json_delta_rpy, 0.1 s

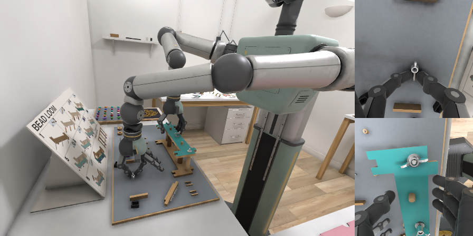R 406 -182 110, 0 1 -100, -100 8 1, 61, tips 0 -41 145, 23 39 146, 0 38 147, -23 39 147. L 614 -47 28, 0 0 -100, 99 -12 0, 6, tips 0 13 145, 23 -103 129, 0 -10 147, -23 -102 129. Camera 720 466 456, -43 -82 -37, -90 43 9

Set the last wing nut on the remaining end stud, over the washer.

{"left": {"grip": 0.00, "thumb": {"thumb_x": 0.0, "thumb_y": -1.1, "thumb_z": 0.0}, "middle": {"middle_x": 0.0, "middle_y": 1.1, "middle_z": 0.0}}}
